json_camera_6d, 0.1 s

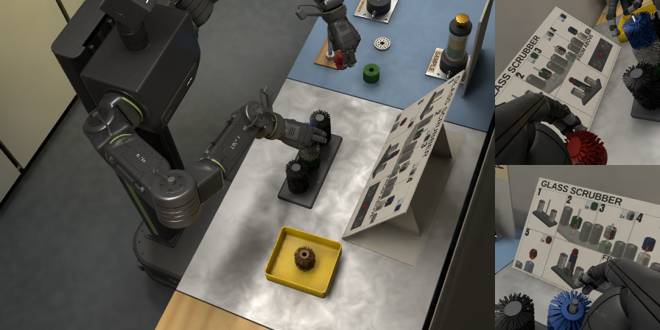R 151 -83 1656, 32 5 95, 90 29 -32, 74, tips 12 -4 105, 20 82 106, 5 83 106, -8 34 55, -18 33 50. L 251 -282 1739, 13 52 84, -47 -72 52, 34, tips 12 -14 104, 19 -61 105, 5 -61 105, -9 -36 47, -18 -35 42. Base. Camera 1555, -13 -52 -84
{"right": {"position": [0.151, -0.083, 1.656], "rotation": [0.294, -0.955, -0.051, 0.901, 0.294, -0.319], "gripper": 0.074, "thumb": [0.012, -0.004, 0.105], "index": [0.020, 0.082, 0.106], "middle": [0.005, 0.083, 0.106], "ring": [-0.008, 0.034, 0.055], "little": [-0.018, 0.033, 0.050]}, "left": {"position": [0.251, -0.282, 1.739], "rotation": [-0.872, 0.465, -0.152, -0.471, -0.716, 0.516], "gripper": 0.034, "thumb": [0.012, -0.014, 0.104], "index": [0.019, -0.061, 0.105], "middle": [0.005, -0.061, 0.105], "ring": [-0.009, -0.036, 0.047], "little": [-0.018, -0.035, 0.042]}, "base": [0.000, 0.000, 0.000]}

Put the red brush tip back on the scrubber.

{"right": {"position": [0.145, -0.096, 1.630], "rotation": [0.292, -0.955, -0.051, 0.901, 0.293, -0.320], "gripper": 0.074, "thumb": [0.012, -0.004, 0.105], "index": [0.020, 0.082, 0.105], "middle": [0.005, 0.083, 0.106], "ring": [-0.009, 0.035, 0.054], "little": [-0.018, 0.033, 0.050]}, "left": {"position": [0.251, -0.282, 1.739], "rotation": [-0.872, 0.465, -0.152, -0.471, -0.716, 0.516], "gripper": 0.019, "thumb": [0.014, -0.042, 0.096], "index": [0.018, -0.048, 0.102], "middle": [0.005, -0.048, 0.101], "ring": [-0.009, -0.036, 0.047], "little": [-0.018, -0.035, 0.043]}, "base": [0.000, 0.000, 0.000]}
